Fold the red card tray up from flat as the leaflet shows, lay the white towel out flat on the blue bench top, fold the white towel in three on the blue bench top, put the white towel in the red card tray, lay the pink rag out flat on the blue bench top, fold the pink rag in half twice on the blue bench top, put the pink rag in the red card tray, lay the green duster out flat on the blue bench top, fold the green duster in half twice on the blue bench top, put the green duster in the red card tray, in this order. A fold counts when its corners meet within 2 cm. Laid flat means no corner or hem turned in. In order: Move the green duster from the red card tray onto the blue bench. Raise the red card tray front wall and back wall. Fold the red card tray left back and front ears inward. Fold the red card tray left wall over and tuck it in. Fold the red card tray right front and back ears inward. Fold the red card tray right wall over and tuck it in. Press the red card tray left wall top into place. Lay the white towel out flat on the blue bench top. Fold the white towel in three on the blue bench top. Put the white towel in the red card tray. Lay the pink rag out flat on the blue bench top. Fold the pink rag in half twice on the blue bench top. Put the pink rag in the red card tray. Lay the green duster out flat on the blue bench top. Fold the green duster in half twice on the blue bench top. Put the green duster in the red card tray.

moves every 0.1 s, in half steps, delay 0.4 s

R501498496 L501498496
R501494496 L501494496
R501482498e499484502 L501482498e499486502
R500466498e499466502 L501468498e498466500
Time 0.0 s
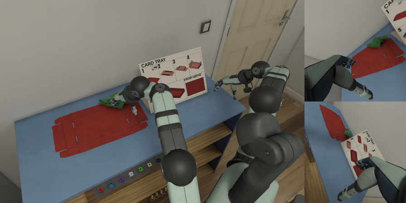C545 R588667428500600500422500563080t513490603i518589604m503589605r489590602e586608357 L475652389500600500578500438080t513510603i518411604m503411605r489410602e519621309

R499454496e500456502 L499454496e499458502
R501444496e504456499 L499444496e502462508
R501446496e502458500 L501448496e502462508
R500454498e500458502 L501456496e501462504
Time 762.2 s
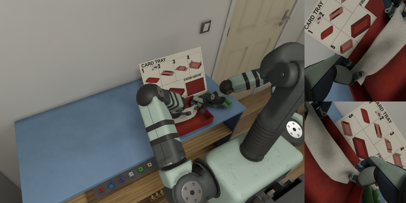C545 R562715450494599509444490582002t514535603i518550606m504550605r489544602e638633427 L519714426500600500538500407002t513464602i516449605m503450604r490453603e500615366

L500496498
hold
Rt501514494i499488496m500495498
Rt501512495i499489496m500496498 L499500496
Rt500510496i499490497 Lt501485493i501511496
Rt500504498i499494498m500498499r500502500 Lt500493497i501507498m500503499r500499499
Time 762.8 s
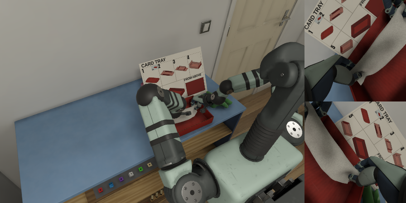C545 R562715450494599509444490582002t514535603i518551606m504550605r489544602e638633427 L519714426500600500538500407002t513464602i516449605m503450604r490453603e500615366

Rt499496500i500499499m500501500r500506500 Lt499506501i501500500m500498501r500494499
Rt499492501i500502499m500503500r500508500 Lt499511502i500497501m500496501r500493500
Rt499492501m500504500r500507500 Lt499511502m500496501r500494500
Rt499493501i500503500 Lt499508501
Rt500497500i500501500m500501500 Lt500503500i500499500
hold
Rt500501500 Lt500499500
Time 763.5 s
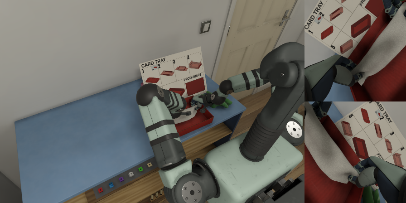C545 R562715450494599509444490582009t513529604i518551605m503551605r489550602e638633427 L519714426500600500538500407011t513471604i518448605m503448605r490447602e500615366

Ri500501500m500501500r500499500
Rt501507499i500497500m500499500r500496500
Rt501513496i500494498m500497499
Rt502515495i499492498m500496499r500496500
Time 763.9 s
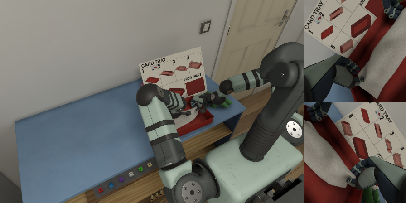C545 R562715450494599509444490582015t512525604i518553605m503553605r489553602e638633427 L519714426500600500538500407017t513476604i518446605m503446605r490446602e500615366

Rt501508497i500495498r500497500
Rt500501500i500499500m500499500
R497498497t500499501
Rt500498501i500500501
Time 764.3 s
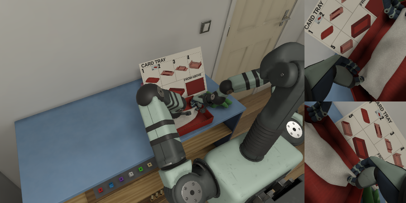C545 R562715450494599509444490582005t513533603i518550604m503552604r489550602e638633427 L519714426500600500538500407017t513475604i518446605m503446605r490446602e500615366

Rt500497501r500499500
hold
Rt499498501r500498500
Ri500501500m500500501
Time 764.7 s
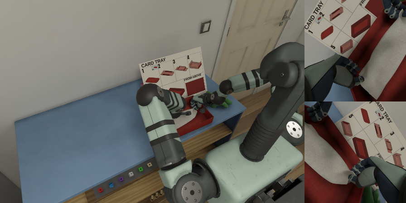C545 R562715450494599509444490582005t513532603i518550605m503551604r489547602e638632427 L519714426500600500538500407017t513475604i518446605m503446605r490446602e500615366

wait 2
Ri500499500m500499500
Ri500499500 L499496496t500502500i500498500m500498500r500498500
L495482497500508500500t500505500i500495500m500495500r500495500
Rr500499500 L489470497500516500500t500501500i500499500m500499500r500499500e469486477
L480468495500520500500t500504500i500497500m500497500r500497500
L473472492502522500500t500501500i500499500m500499500r500499500
L467482490500526500500t500505500i500495500m500495500r500495500
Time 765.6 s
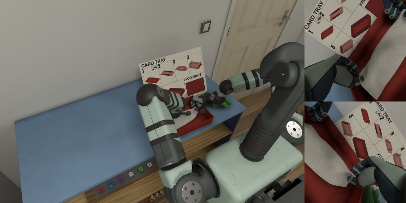C545 R562715450494599509444490582007t513530604i518550605m503550605r489545602e638632427 L519714426500600500537500407018t512476604i518445605m503445605r489445602e499614365

L458490490500532500500t500501500i500499500m500499500r500499500
L451498487500534500500t500504500i500496500m500497500r500497500
L447502485500534500500t500501500i500499500m500499500r500499500
L444502481500534500500t500504500i500496500m500496500r500496500
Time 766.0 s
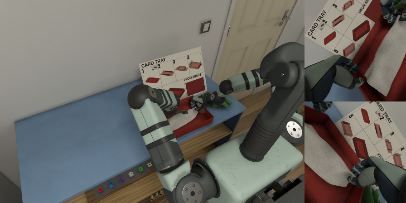C545 R562715450494599509444490582007t513530604i518550605m503550605r489544602e638632427 L514707425500600500522500402025t512479604i518442605m503442605r489442602e490611358

L444502481500534498500t500501500i500499500m500499500r500499500
L444500483500536500500t500504500i500496500m500496500r500496500
L447500485502532500500t500506500i500494500m500494500r500494500
L467498490502520500500t500510500i500491500m500491500r500491500
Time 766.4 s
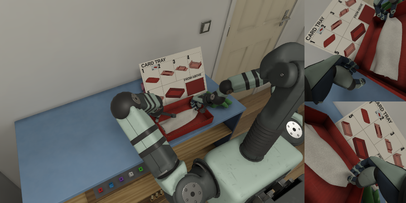C545 R562715450494599509444490582007t513530604i518550605m503550605r489544602e638632427 L504707423500600500497500400031t512482604i518439606m503439605r489439602e478613348

L490500494t500511500i500489500m500489500r500489500
Lt500509500r500491500
hold
hold
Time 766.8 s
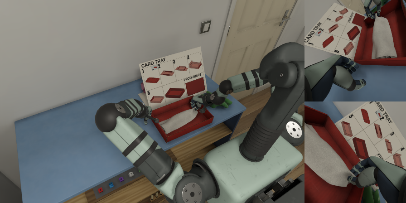C545 R562715449494599509444490582007t513530604i518550605m503550605r489544602e638632427 L492707419500600500473500404041t512487604i518434606m503434606r489433602e470616341

Li500499500
Rt500504499i500498499m500498499
Rt501507498i500496499
Rt501513495i499493497m500496498
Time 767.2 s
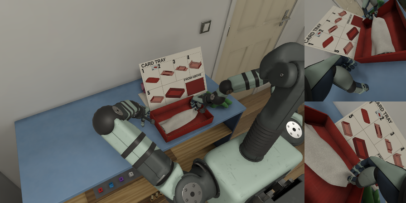C545 R562715450494599509444490582007t513530604i518550605m503550605r489544602e638632427 L492708419500600500471500404060t512497605i518424606m503424606r489423602e470616341

Rt502519492i499489496m500494498
R497486495501500498500t502521490i499488495m500493497
R491464488504500491500
R488446486507500486500i500488495 L499498496
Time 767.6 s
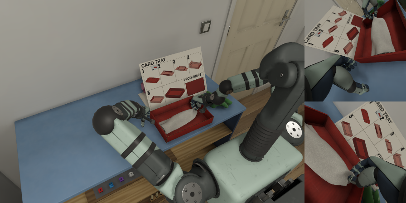C545 R562715450494599509444490582003t513533604i518548605m503549605r489544602e638632427 L492708419500600500472500404061t512498604i518424606m503424606r489423602e470616341

R487442489507502486500t503521490r500499500
R486442493507502486500i500487495m501493497
R486444493507502486500
R483446492507502486500
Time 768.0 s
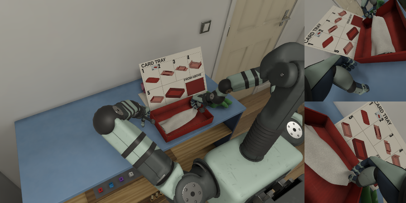C545 R561710448499599510443491582001t513534603i517548604m503548605r489544602e633626426 L492708419500600500471500404061t512498604i518424606m503424606r489423602e470616341

R483448490509502485500e449464484
R480450486509502485500
R477452483509502485500e440450466
R477450483511500485500e441442453
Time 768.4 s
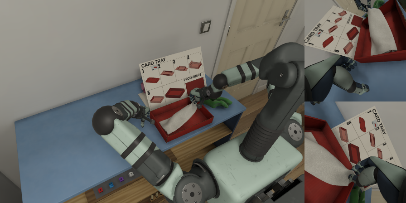C545 R558698447509598516444492582001t513534603i519548605m503549605r489544602e623615423 L492708419500600500472500404061t512498604i518424606m503424606r489423602e470616341

R482448484511500485500e448446449
R483446484509502485500e453450446
R482448484509502485500e454454441
R482450486509500487500e456458441
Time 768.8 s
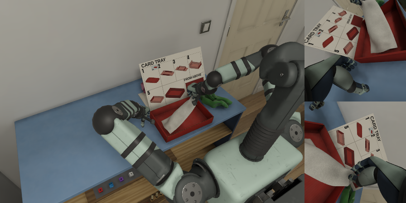C545 R554687445520596522444493582001t513534603i519548605m503549605r489543602e611605415 L492708419500600500472500404061t512498604i518424606m503424606r489423602e470616341

R482452486508500490500e465464443
R484450487508502490500
R487450489506500490500
R487450489506500490500e482482459 L502498500
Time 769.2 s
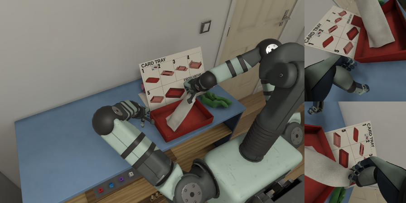C545 R550675442531591529444493582001t513534603i519548605m503549605r489543602e601594402 L492708419500600500471500404061t512498604i518424606m503424606r489423602e470615341

R486450487506502490500e476480446
R485450483506502492500
R485452483508500492500
R491464488506500492500
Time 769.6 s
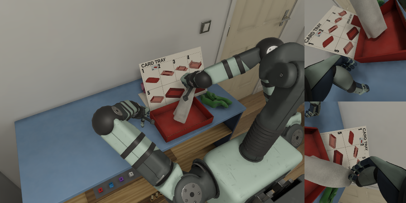C545 R546664440537587533443493582001t513534603i519548605m503549605r489543602e596588392 L491708419500600500472500404061t512498604i518424606m503424606r489423602e470616341

R499482494
hold
R504500501
hold
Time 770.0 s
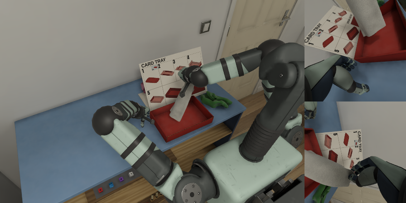C545 R542654437543582537443493582001t513534603i519548605m503549605r489543602e592586383 L491707419500600500472500404061t512498604i518424606m503424606r489423602e470616341

hold
hold
R504498501
R506498500
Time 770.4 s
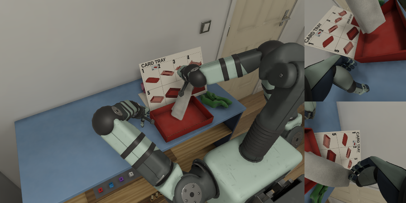C545 R542653437544582537444493582001t513534603i519548605m503549605r489543602e592586382 L491708419500600500472500404061t512498604i518424606m503424606r489423602e470616341

hold
hold
hold
hold
